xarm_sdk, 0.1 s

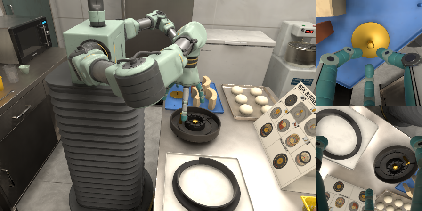R 389 -242 281, 0 0 -100, 0 100 0, 142, tips 0 -82 147, 71 41 147, -71 41 147. L 393 319 89, 0 0 -100, -30 -95 0, 30, tips 0 23 147, 20 -12 146, -20 -11 147. Base. Camera 334 -914 688, -5 85 -53, 100 7 3
right.set_servo_cartesian([388.6, -241.9, 280.7, 180.0, -0.2, 179.9])
right.set_gripper_position(850)
right.move_thumb(0.0, -81.8, 146.7)
right.move_index(70.7, 40.7, 146.7)
right.move_middle(-70.8, 40.7, 146.7)
left.set_servo_cartesian([393.0, 318.5, 89.5, -180.0, 0.0, -17.5])
left.set_gripper_position(180)
left.move_thumb(0.0, 23.2, 146.7)
left.move_index(19.9, -11.5, 146.4)
left.move_middle(-19.9, -11.3, 146.7)
base.move(0.0, 0.0, 0.0)

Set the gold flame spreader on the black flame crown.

right.set_servo_cartesian([388.4, -241.8, 280.8, 180.0, -0.2, 179.9])
left.set_servo_cartesian([392.0, 316.8, 73.1, -180.0, -0.1, -17.5])
left.move_index(20.3, -11.5, 147.0)
left.move_middle(-20.3, -11.4, 146.8)
base.move(0.0, 0.2, 0.0)
